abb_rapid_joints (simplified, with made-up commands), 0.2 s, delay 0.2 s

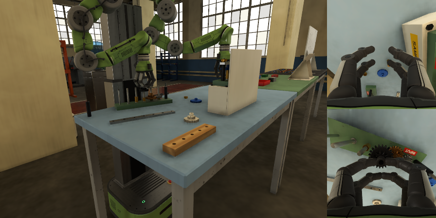R joints -73 -52 40 127 116 153 100, 127 -44 962, 0 0 -100, 2 100 0, 11, tips 19 -14 130, 18 13 130, -18 6 130, -18 -5 130. L joints 35 -38 88 61 123 144 -115, 364 396 1005, 0 0 -100, 92 -38 0, 30, tips 18 23 147, 18 -23 147, -18 -23 147, -18 23 147. Torso joints 807. Base. Camera 903 -686 1118, -68 68 -27, 71 70 -3
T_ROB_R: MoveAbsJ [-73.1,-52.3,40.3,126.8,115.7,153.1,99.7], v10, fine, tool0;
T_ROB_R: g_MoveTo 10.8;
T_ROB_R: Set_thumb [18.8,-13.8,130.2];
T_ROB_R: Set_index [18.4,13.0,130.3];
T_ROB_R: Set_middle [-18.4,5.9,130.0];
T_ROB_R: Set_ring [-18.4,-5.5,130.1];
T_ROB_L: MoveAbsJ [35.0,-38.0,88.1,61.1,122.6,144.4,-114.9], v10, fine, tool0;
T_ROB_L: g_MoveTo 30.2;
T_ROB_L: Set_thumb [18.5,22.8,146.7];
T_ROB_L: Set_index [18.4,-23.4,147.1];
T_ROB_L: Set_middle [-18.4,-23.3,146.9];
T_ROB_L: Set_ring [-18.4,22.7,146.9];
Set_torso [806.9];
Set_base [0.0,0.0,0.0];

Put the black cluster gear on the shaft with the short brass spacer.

T_ROB_R: MoveAbsJ [-73.1,-48.0,32.1,128.3,120.7,147.2,104.7], v200, fine, tool0;
T_ROB_R: g_MoveTo 0.0;
T_ROB_R: Set_thumb [18.0,-2.4,123.7];
T_ROB_R: Set_index [17.4,-4.9,119.3];
T_ROB_R: Set_middle [-18.4,-11.0,117.9];
T_ROB_R: Set_ring [-18.4,11.3,119.0];
T_ROB_L: MoveAbsJ [35.0,-38.1,88.3,60.9,122.5,144.6,-115.0], v10, fine, tool0;
T_ROB_L: g_MoveTo 29.8;
T_ROB_L: Set_thumb [18.5,22.2,146.7];
T_ROB_L: Set_index [18.4,-23.5,147.0];
T_ROB_L: Set_middle [-18.4,-23.4,146.9];
T_ROB_L: Set_ring [-18.4,23.1,146.8];
Set_base [0.2,0.0,0.0];
